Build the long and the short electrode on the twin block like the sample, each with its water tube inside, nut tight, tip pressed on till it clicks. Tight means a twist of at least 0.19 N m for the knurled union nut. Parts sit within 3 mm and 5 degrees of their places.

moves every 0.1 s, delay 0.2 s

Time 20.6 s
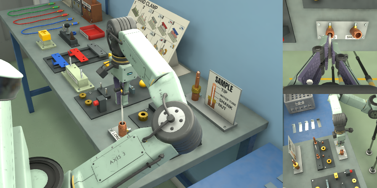C535 R490653462500600500554500416005e525613381

R500511501
R500509500
R500506500
hold
hold
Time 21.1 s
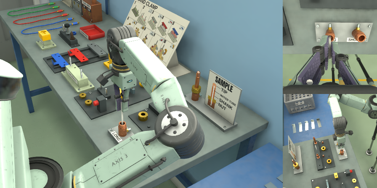C535 R490659462500600500554500416005e526615380

hold
R500500500500500500528
hold
hold
hold
hold
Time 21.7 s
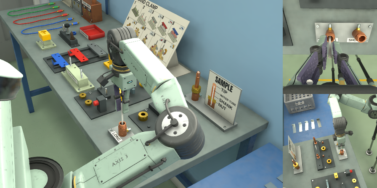C535 R490659462500600500554500416019e526616381

hold
hold
hold
R500495500
R500486500
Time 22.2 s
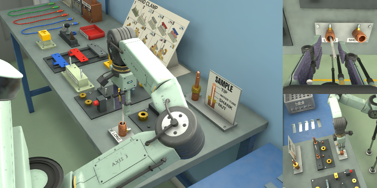C535 R490659462500600500554500416034e526616381

R501476500
R503469500
R513473502
R526483504
R540498507
